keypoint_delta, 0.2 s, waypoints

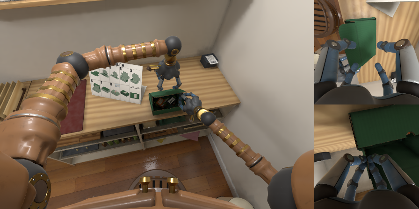R 179 803 577, -37 40 84, -61 -79 11, 6, tips 0 -12 177, 12 1 177, 1 14 177, -11 1 177. L 59 654 583, -3 99 13, -80 -10 59, 90, tips 0 55 179, 55 0 179, 0 -55 179, -55 0 179. Base. Head 1 57. Camera 923, 0 84 54, 100 0 0

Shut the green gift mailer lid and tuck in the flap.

R498500500496495501503504499t501508495i489493493m493486492r508506496 L495500499505500499499499505t500500500i500500500m500500500r500500500 B500500500
